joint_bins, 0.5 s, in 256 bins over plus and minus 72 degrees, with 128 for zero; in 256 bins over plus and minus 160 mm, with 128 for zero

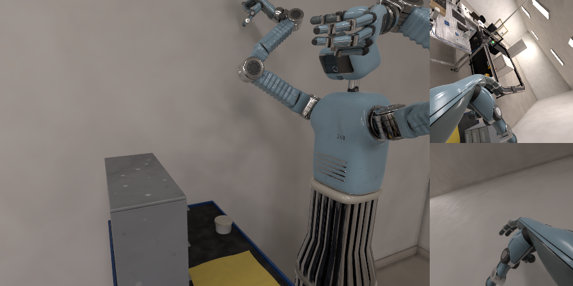R joints 111 39 20 114 -26 -112 -25, 292 -396 859, 71 -52 -48, 32 -36 87, 108, tips 16 23 126, 26 155 127, 5 166 122, -10 63 71, -21 61 63. L joints 76 96 -16 119 -108 86 -25, 473 292 665, 78 -63 -3, -58 -73 37, 108, tips 16 -23 126, 26 -155 127, 6 -155 127, -10 -63 72, -21 -61 63. Torso joints 575. Camera 890 737 564, -38 -89 -23, -92 39 0

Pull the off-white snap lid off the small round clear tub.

112 158 80 120 141 126 201 255 128 128 128 128 128 128 129 124 130 128 128 128 128 128 128 127 128 128 128 128 127 128 255 128 128 128 128 128 128 128 128 128 128 128 128 128 128 128 129
